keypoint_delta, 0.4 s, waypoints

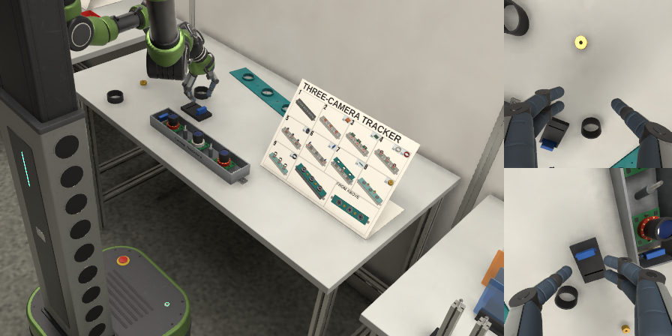R -97 1036 1642, -2 100 -2, -86 -2 -51, 46, tips 0 -32 146, 12 31 147, -12 31 147. L -231 1020 1808, 0 100 -1, 40 0 92, 68, tips 0 43 146, 12 -42 147, -12 -42 147. Base. Camera 1123, 5 63 77, 100 -8 0

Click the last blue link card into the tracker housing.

R502510500496501497504501502t500502500i500498500m500498500 L500500500502501505498501496i500500500m500500500 B500500500
